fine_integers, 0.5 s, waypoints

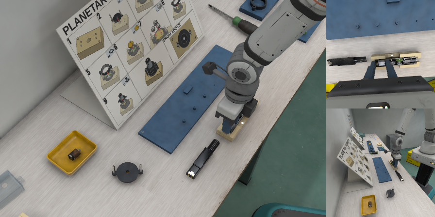R 429 -107 34, 0 0 -100, -44 -90 0, 29. Base. Camera 529 542 955, 6 -58 -81, -99 -15 3
42899,-10733,3397,-30577,7093,43,2904,0,0,0

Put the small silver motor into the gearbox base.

42854,-10768,4611,-30563,7089,22,2983,0,0,-1
